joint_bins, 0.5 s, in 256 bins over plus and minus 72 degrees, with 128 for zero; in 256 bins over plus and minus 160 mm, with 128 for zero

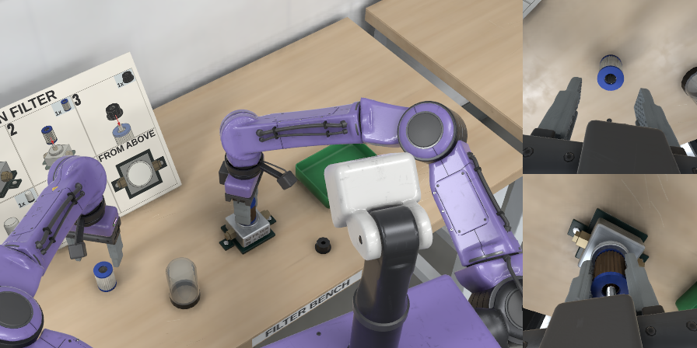R joints 118 7 52 76 -29 -81 24, 553 -28 74, 0 0 -100, 77 -64 0, 35. L joints 125 43 47 91 -39 -88 26, 551 266 97, 0 0 -100, -57 -82 0, 62. Torso joints 655. Base. Camera -369 321 1300, 61 -25 -75, -40 -92 -2

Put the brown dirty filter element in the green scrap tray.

129 128 128 128 129 127 128 78 128 128 128 128 128 128 128 168 128 128 128 128
